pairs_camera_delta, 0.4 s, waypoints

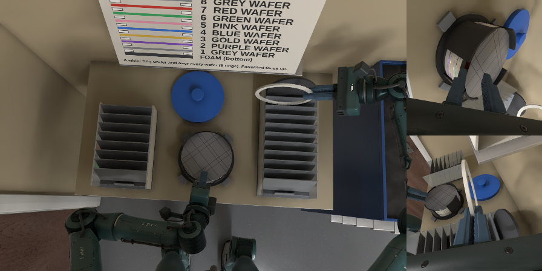R 268 -107 909, -87 0 50, 12 -97 21, 4. L 1 127 1024, 13 -56 82, 11 -81 -57, 25. Base. Camera 1957, 0 -17 -98

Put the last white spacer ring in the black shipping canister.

R: position x=-78 y=+19 z=+32 rotation rx=-7.0 ry=-13.9 rz=+31.0 grip=-4 | L: position x=-6 y=+4 z=-31 rotation rx=-4.4 ry=-0.5 rz=+3.7 | base forward=+0 left=+0 turn_left=+0.0
